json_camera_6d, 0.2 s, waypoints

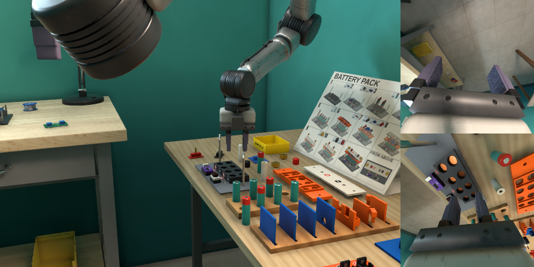R 102 33 1150, 1 96 26, 100 0 -5, 33. L -228 -143 701, 1 96 27, -23 26 -94, 94. Base. Camera 439, -1 -96 -26
{"right": {"position": [0.102, 0.033, 1.150], "rotation": [0.049, -0.265, 0.963, 0.999, 0.005, -0.050], "gripper": 0.033}, "left": {"position": [-0.228, -0.143, 0.701], "rotation": [0.974, 0.047, -0.223, -0.228, 0.262, -0.938], "gripper": 0.094}, "base": [0.000, 0.000, 0.000]}

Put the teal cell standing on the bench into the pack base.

{"right": {"position": [0.140, 0.015, 1.170], "rotation": [0.264, -0.258, 0.929, 0.964, 0.062, -0.257], "gripper": 0.033}, "left": {"position": [-0.228, -0.143, 0.701], "rotation": [0.974, 0.047, -0.223, -0.227, 0.261, -0.938], "gripper": 0.094}, "base": [0.000, 0.000, 0.000]}
